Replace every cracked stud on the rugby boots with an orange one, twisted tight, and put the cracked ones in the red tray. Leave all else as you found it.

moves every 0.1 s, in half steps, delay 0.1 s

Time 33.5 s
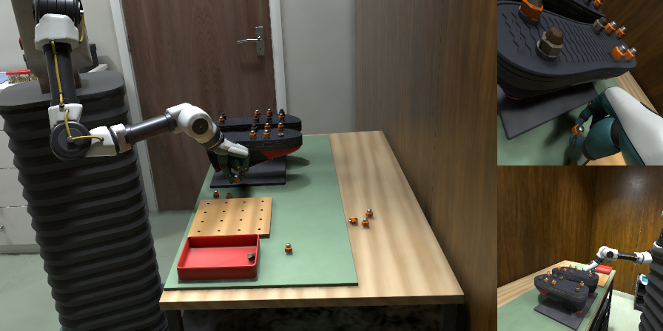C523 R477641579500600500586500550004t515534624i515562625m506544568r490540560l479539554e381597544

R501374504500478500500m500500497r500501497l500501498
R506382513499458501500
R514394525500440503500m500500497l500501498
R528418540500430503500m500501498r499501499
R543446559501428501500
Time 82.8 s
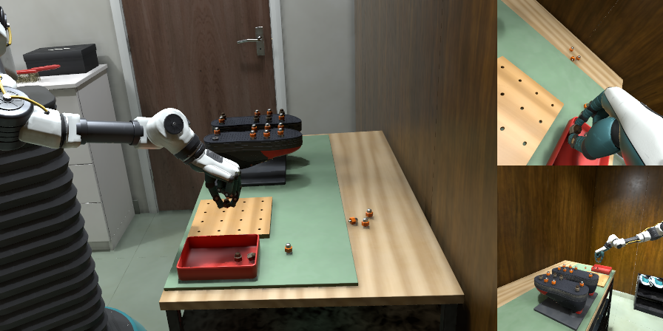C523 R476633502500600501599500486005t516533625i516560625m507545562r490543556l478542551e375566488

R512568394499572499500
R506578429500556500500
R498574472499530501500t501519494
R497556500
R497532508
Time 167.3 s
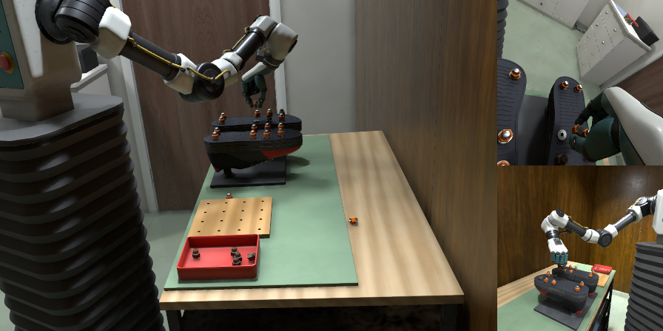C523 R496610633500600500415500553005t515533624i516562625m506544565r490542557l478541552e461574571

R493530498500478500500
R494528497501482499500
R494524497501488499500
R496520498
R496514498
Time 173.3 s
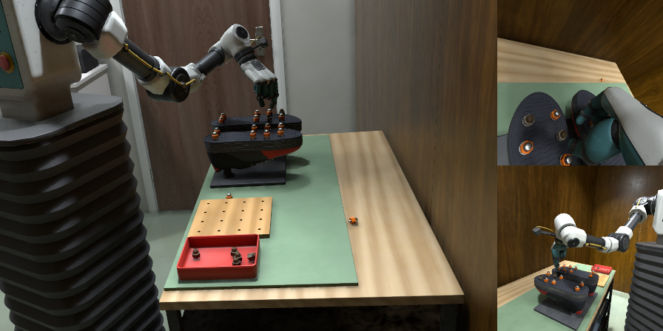C523 R506610630499600500567500426012t514527624i515566625m506543570r490541561l478540557e438577589

Rr500498503l500500502
Rm500500502r500499503l500500502
hold
Rm500500501r500501501
Rr500501501
Rr500501501
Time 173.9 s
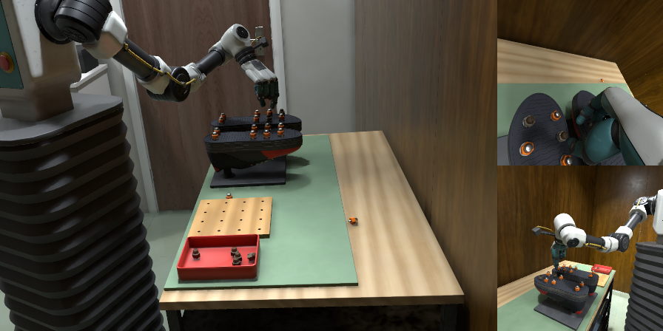C523 R505609630500600500567500426012t515527624i515566625m506543574r490539565l478539559e438577589

R497502500501498499500
R496516501501494499500r500500501
R496530501500490500500
R496536501500490500500
R497534503500492500500
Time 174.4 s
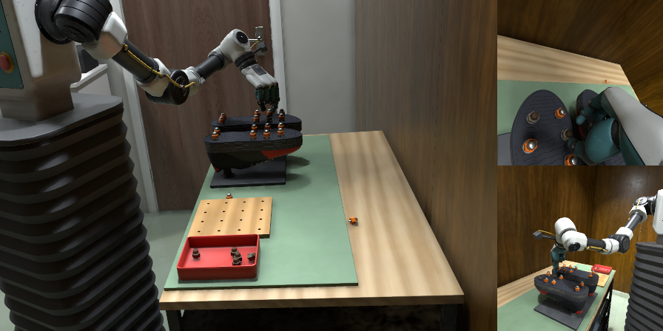C523 R505615631500600500571500430012t515527624i515566625m506543574r490540566l478539560e436580587

R497526503
R497518500500498500500
R496510498
hold
hold
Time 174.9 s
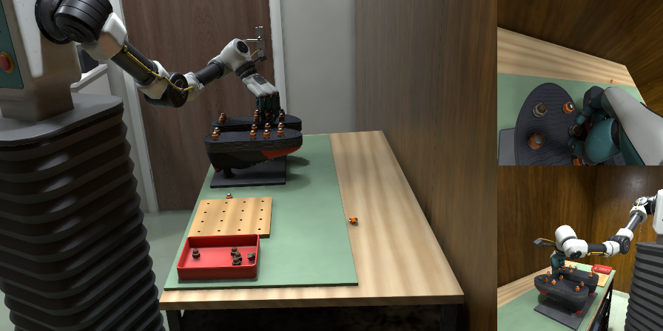C523 R505620631500600500573500431012t515527624i515566625m506543574r490540566l478539560e436580587

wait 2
Rt501505500i500497500
hold
Rt500504500
Ri500497500
Rt500499500
Ri500497501
Rt501508498i501494498
Rt502524492i503479492m500500497r500500497l501500498
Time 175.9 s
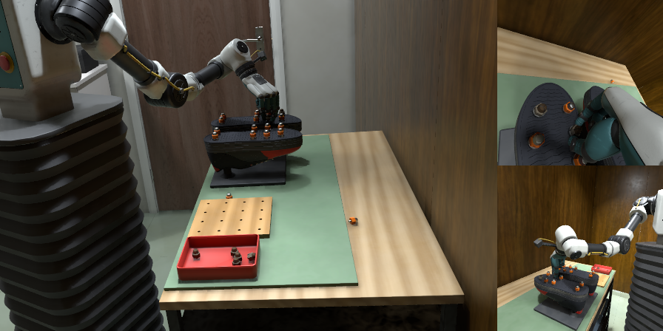C523 R505620631500600500573500431007t515530624i515562626m506543574r490540566l478539560e436580587

Rt504537483i506467482
Rt505539480i508465480m500500497r500500497l501500497
R499496499499496499500t505539480i508464479m500500497r500500497
R499496499499482499500m500500497r500500497l501500498
R499496499501468499500t505535483i507467483m500500497r500500497l501500498
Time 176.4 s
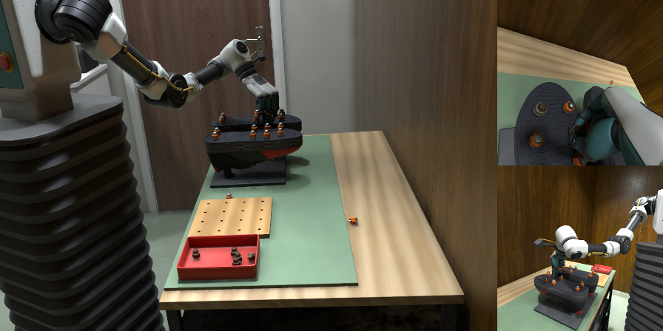C523 R505620631500600500574500433003t515534624i516560625m506544570r490540562l479539556e436581587

R499496499501458499500t505538480i508464480m500500497r500500497l500500498
R500496500500456500500t504536482i507466482m500500497l500500498
R500496500500458500500t502535482i507467482m500500497r500501497l500500498
R500496500501462499500t502538480i508464479m500500497l500501498
R501496501501462499500t500538480
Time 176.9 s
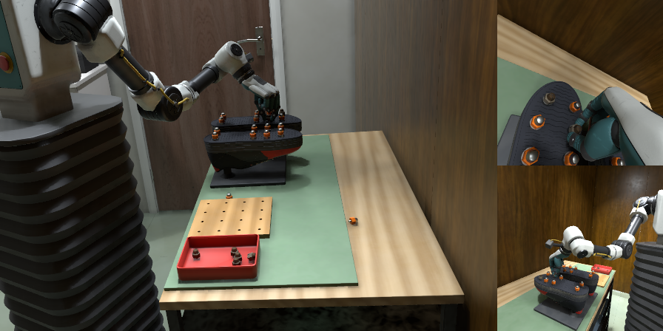C523 R505620631500600500593500464003t520534624i516560625m507544565r490540558l479540553e432588580

R500496503500462500500t498538480m500501498r500501499l500501499
R500496503500462500500l500501499
R500496503501464499500
R500496503501468499500t497537480r499501499l500501499
R500496503501472499500
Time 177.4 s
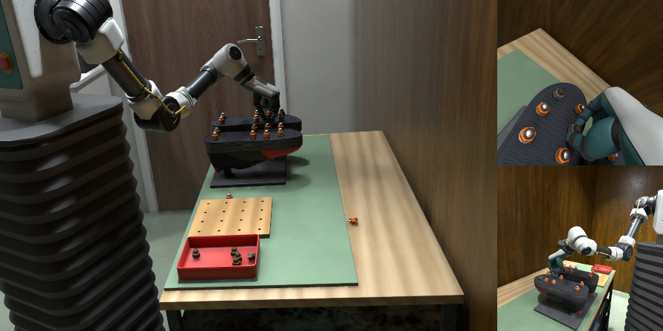C523 R505620631500600500600500498003t521534624i516560625m507545563r490541556l478541551e431593572

R500496503500482500500
R500496503
hold
hold
hold
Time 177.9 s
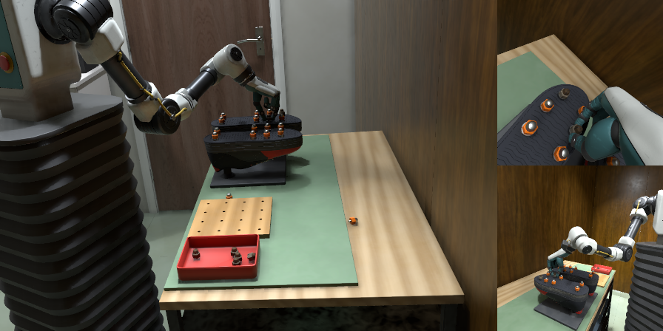C523 R505620631500600500600500506003t516534624i516560625m507545563r490542556l478542551e431594570

R500496500501476499500t500532485i506469484r500501500
R500496500500452500500t499528488i505473487
R499496499500434500500t500525490i504476489
R499498499500424500500t501518494i502483494m500501499r500501499
R499498499500418500500t504516495i500486495
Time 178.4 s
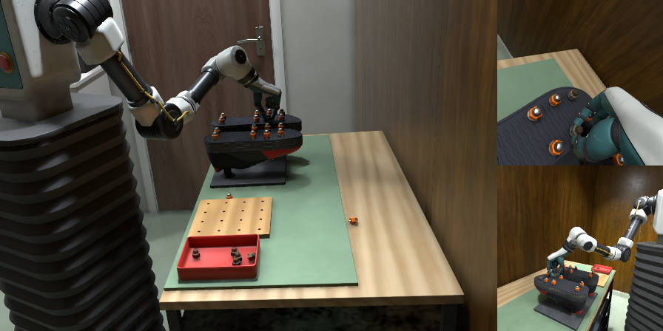C523 R505620632500600500588500548003t508534623i519559625m507545563r490543556l478542551e434596562

R499496499500418500500t507516495i499487495
R500498497500418500500t507517495
R499498499501418501500
R499498499501416501500
R497498500500416503500
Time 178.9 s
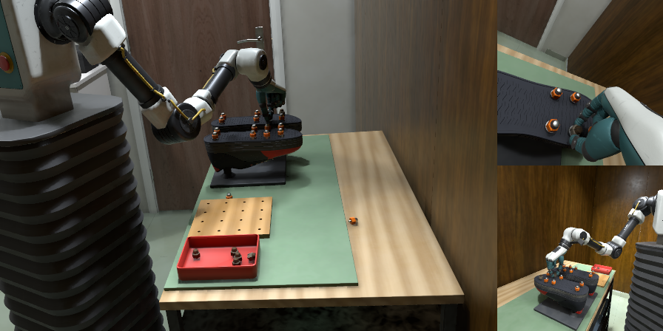C523 R506620631501600500539500592005t514533624i516560625m507546562r490543555l478542551e445595552

R497498500499418501500
R499498501500418500500
R497498500501418501500
R497498500500418503500
R497498500500416503500
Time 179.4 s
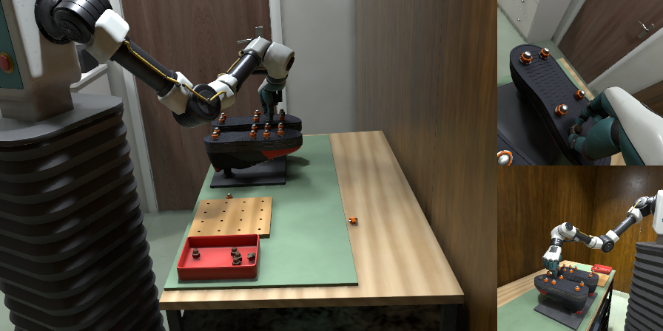C523 R506620631501600500466500594005t516533624i516561625m507546562r490543555l478542551e459585554

R496498501499418501500
R496496501500428500500
R496494501500438500500
R496492498500450500500
R494490500499462501500
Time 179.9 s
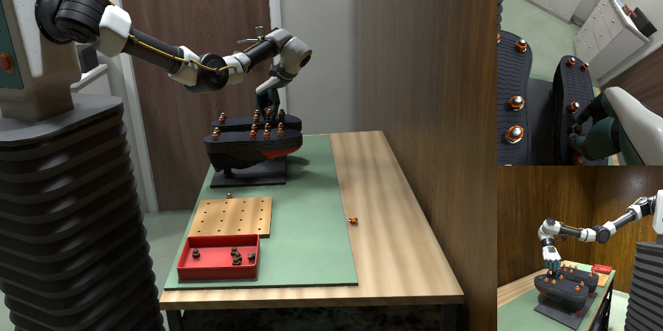C523 R506620632500600501414500551005t516533624i516561625m507546562r490543555l478542551e465566575

R496492498499478501500
hold
R494494497
hold
hold
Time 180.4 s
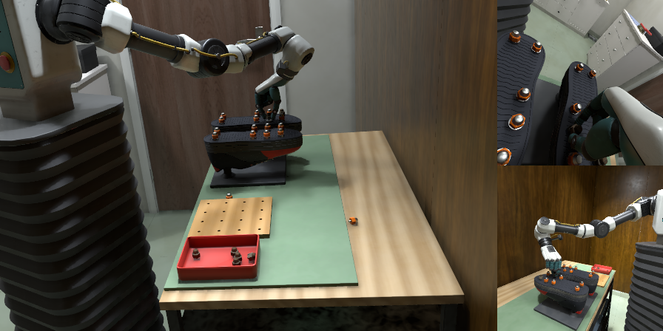C523 R506619632500600500410500543005t515533624i516561625m507546562r490543555l478542551e466561579

hold
R499470499500508500500
R505444493500518500500
R537442472500540497500
R570458449500562500500
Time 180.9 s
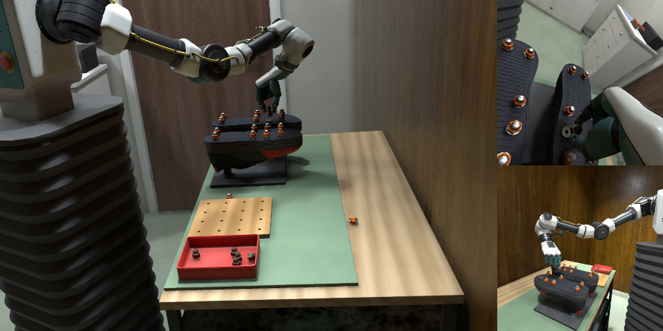C523 R507612631500600500414500551005t515533624i516561625m507546562r490543555l478542551e466564576

R595484435501576501500
R599510431501578501500
R594528428500578500500
R590534421500580500500
R574536409500578497500
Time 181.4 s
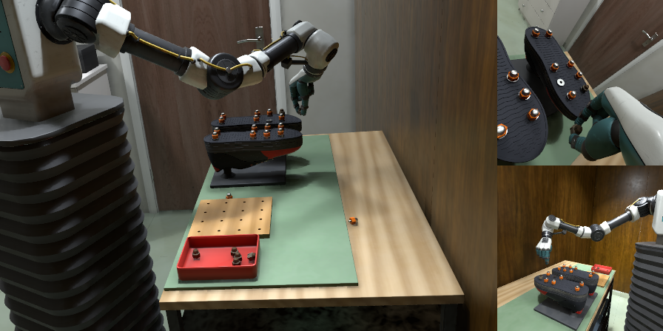C523 R534614611499600500473500596005t515533624i516561625m507546562r490543555l478542551e475568549

R557536396500578497500
R536534391500574497500
R521532392501570499500
R506530397501566499500
R497530405501562499500
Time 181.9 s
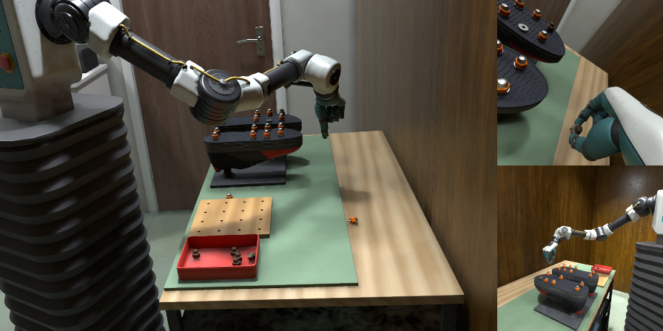C523 R544623586500600500532500595005t515533624i516561625m507546562r490543555l478542551e474571520

R490532409500562500500
R490542412500562500500
R491552416500564500500
R493556436501556501500
R495556459501548501500
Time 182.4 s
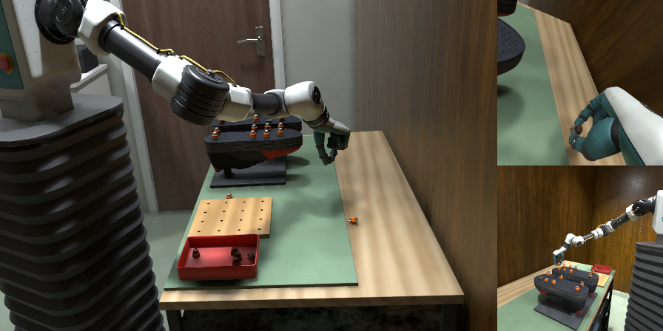C523 R542634563500600500577500564005t515534624i516561625m507546562r490543555l478542551e469563494

R495542480500532500500
R496522493499516499500
R499506501499506499500
R499500501t503517494m500499501
hold
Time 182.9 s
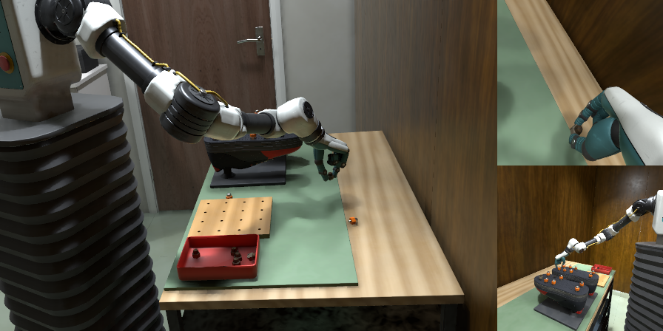C523 R542642559500600500588500547005t515534624i516561625m507546562r490543555l478542551e462572495

hold
hold
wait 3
R498496504
hold
hold
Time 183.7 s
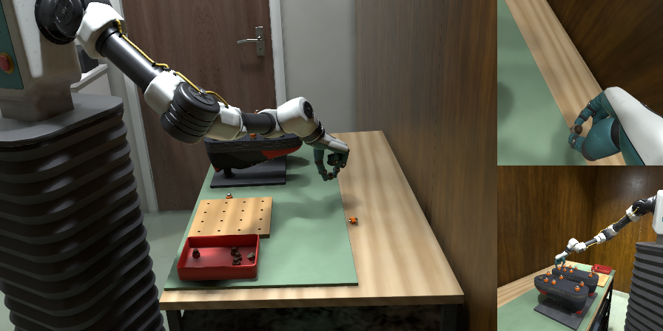C523 R542642559500600500588500547004t516534624i516561625m507545563r490543555l478542551e462572495

hold
B501502497
B503506489
B505511478
B508516467
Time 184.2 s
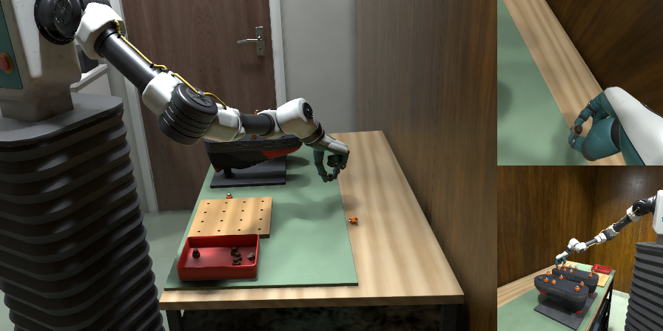C523 R541642557500600500589500545004t516534624i516561625m507545563r490543555l478542551e461572495

R496496504500500500500 B511521458
B513526450
B515529442
B517532435
R500498500 B519535429
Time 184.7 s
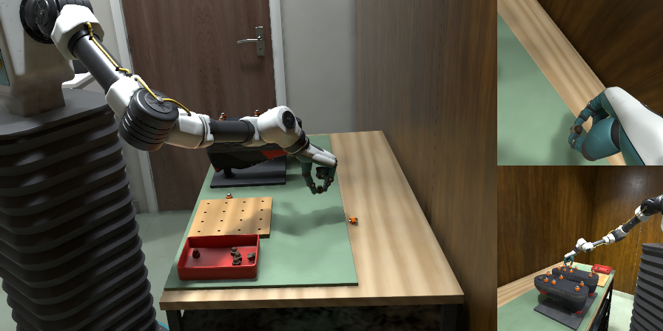C523 R531642538500600500596500527004t516534624i516561625m507545563r490543555l478542551e442572491

B520536426
B521537424
B522539421
B521538422
B520537424
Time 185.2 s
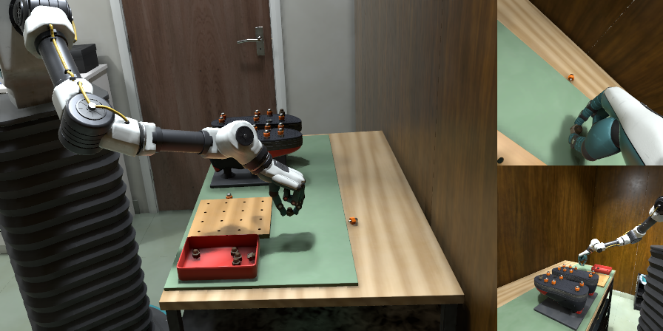C523 R506642510500600500600500495004t516534624i516561625m507545563r490543555l478542551e405572495

B519536427
B518534431
B517531438
B515528445
B512524452
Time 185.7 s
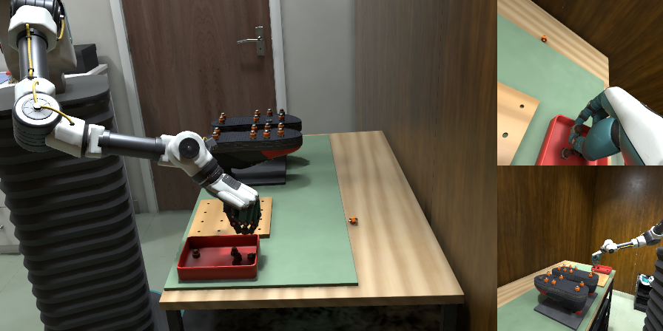C523 R480642494500600500595500470004t516534624i516561625m507545563r490543555l478542551e379572505

B510519461
B508515470
B505509481
B502504492
hold
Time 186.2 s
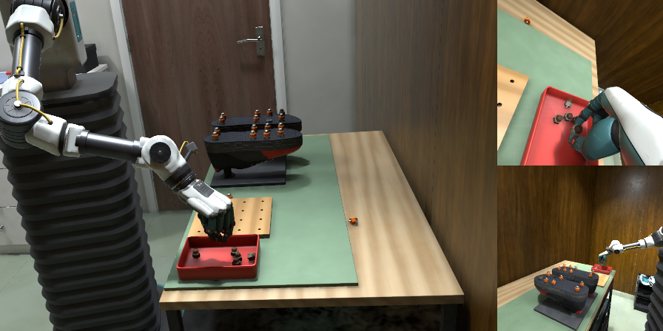C523 R470642490500600500592500461004t516534624i516561625m507545563r490543555l478542551e370572511

hold
hold
hold
R493492501500488500500
R486490497499474501500
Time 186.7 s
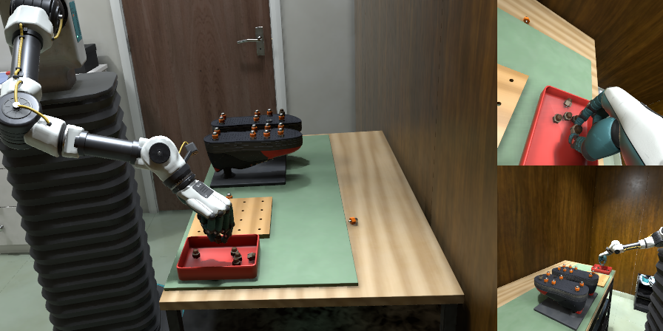C523 R470642490500600500592500462004t516534624i516561625m507545563r490543555l478542551e370572511

R479496489499458501500
R475504488500450500500
R481514488500450500500
R490524495500456500500
R496530501500462500500
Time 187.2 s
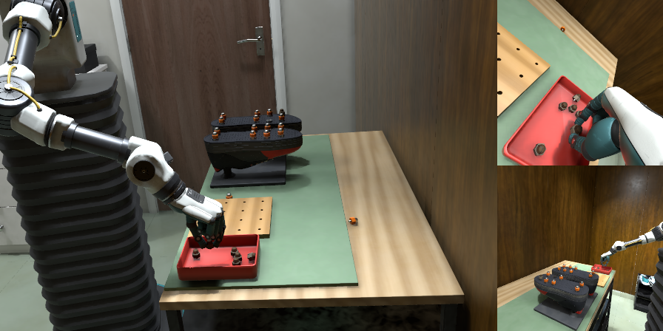C523 R465645487500600500600500503004t516534624i516561625m507545563r490543555l478542551e371563505

R498536504500476500500
R500538506
R500526506
R498510504
hold
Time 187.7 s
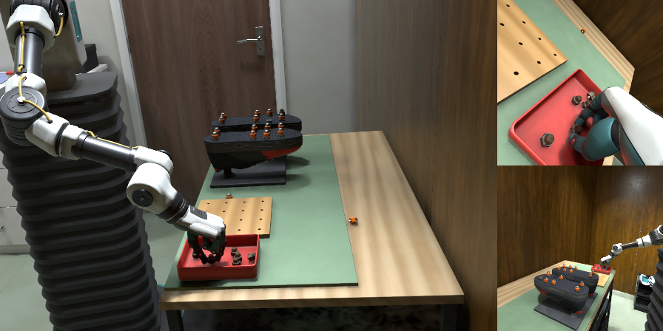C523 R465653487500600500599500514004t516534624i516561625m507545563r490543555l478542551e374570510

hold
hold
Rt501509497i500493498
R500494503t499500500i500499500
Rt500498500i500502500
R500490503t500496500i501503500
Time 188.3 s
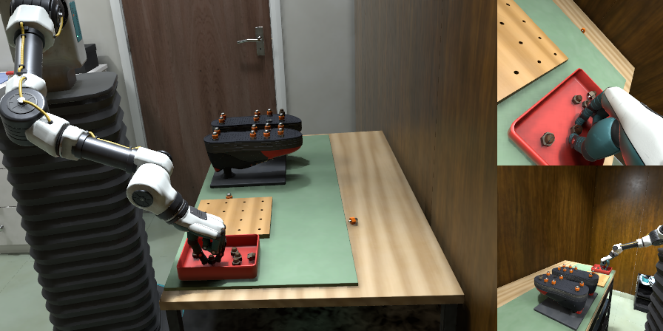C523 R465653487500600500599500514006t515532624i516562626m507545563r490543555l478542551e374570510

R500476503
R498460504500502500500i500502500
R492458512500512500500t500498500i499501500m500499505r500498504l501498504
R489462524500522500500t500498500m500498507r500499503l500499503
R489464532500526500500m500498507r500498507l501498506
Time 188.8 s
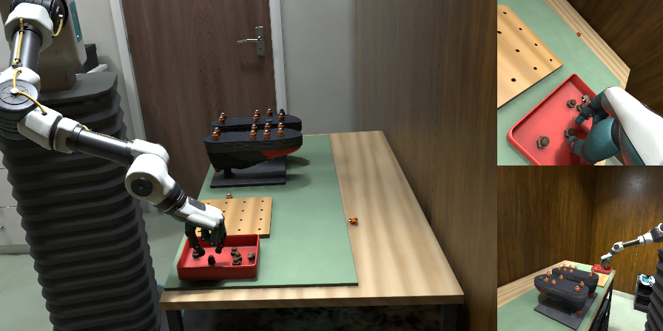C523 R464646488500600500600500508011t515529624i516566625m507544566r490542557l478541553e369562505

R488472541500528500500m500498504r500499504
R484484547500532500500m500500502l500500503
R482492552501534501500m500500502r500500502l500500502
R482496549501534499500r500500502
R485498543501530499500m499501502r500500502
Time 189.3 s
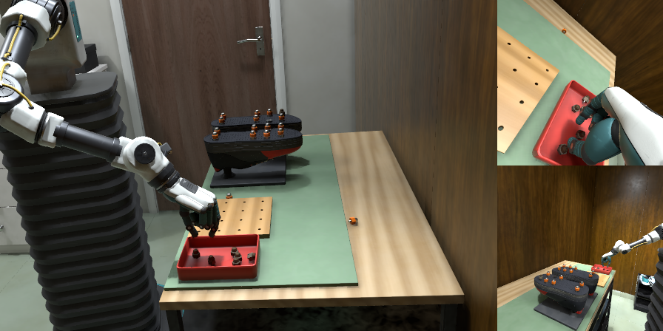C523 R460642499499600500598501481011t515528624i516566625m507542572r490541563l478540558e362560504

R488498535500524500500r500500502l501500501
R493496522500516500500
R497496511m500501501
R498498504500502500500
hold
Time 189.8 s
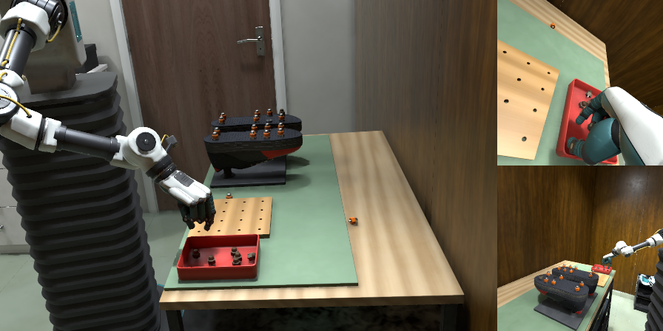C523 R458642505500600500594500466012t515528624i516566625m506543574r490541565l479539559e360564506

hold
hold
B501504501
B504514505
B507528510
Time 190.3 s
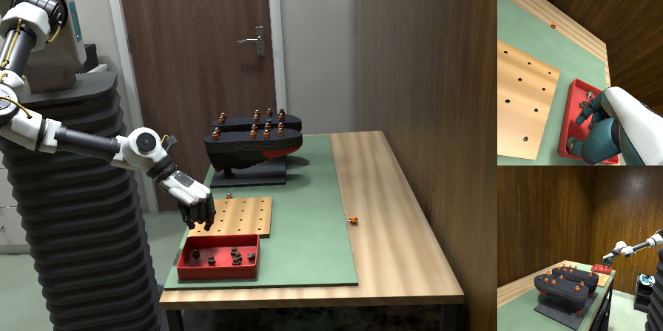C523 R458643506500600500594500466012t515528624i516566625m506544574r490541565l479539559e360564507

B510540515
B512549518
B514555520
B514557521
B514556520
